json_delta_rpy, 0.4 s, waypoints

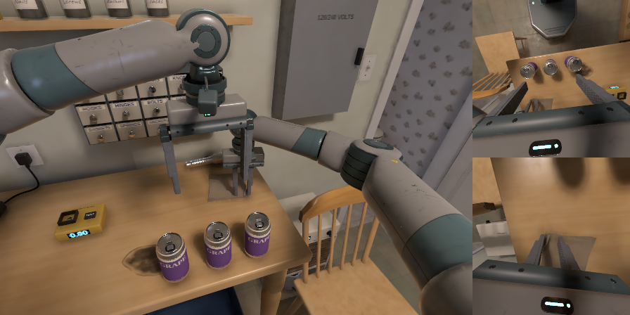R 728 -236 902, 0 0 -100, 22 97 0, 34. L 514 -94 1155, 0 0 -100, 0 100 0, 128. Camera 142 -28 1458, 79 -25 -56, -30 -95 0

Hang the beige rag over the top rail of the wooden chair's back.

{"right": {"position": {"x": -0.5, "y": -0.2, "z": -2.0}, "rotation": {"roll": 0.2, "pitch": -0.4, "yaw": 0.5}, "grip": 0.47}, "left": {"position": {"x": 0.0, "y": -0.4, "z": 0.1}, "rotation": {"roll": -0.1, "pitch": -0.1, "yaw": 0.0}}}
